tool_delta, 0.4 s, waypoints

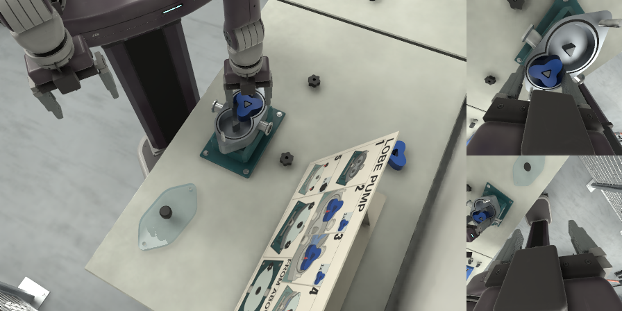R -316 611 448, 0 100 0, -93 0 -38, 94. L -26 828 585, 0 100 0, -100 0 -3, 76. Base. Camera 943, -7 88 47, 100 8 0

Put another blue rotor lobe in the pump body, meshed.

R500500500 L500498473 B500500500
